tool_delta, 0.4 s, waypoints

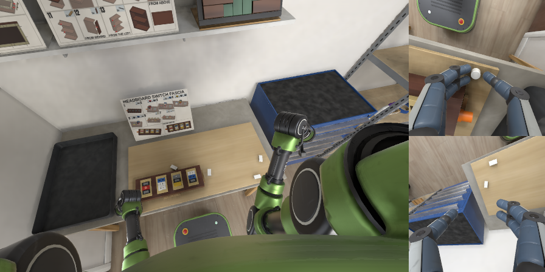R 375 630 341, 15 97 20, -99 15 2, 70, tips 0 -44 145, 12 43 147, -12 43 146. L -382 979 108, 3 100 1, -92 3 -40, 21, tips 0 20 146, 12 -19 147, -12 -19 146. Base. Head -14 59. Camera 1010, 0 86 52, 100 0 0

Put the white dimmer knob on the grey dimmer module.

R500500500t500499500i500500500m500499500 L500500500500500500485t500492500i500508500m500508500 B500500500 E501500
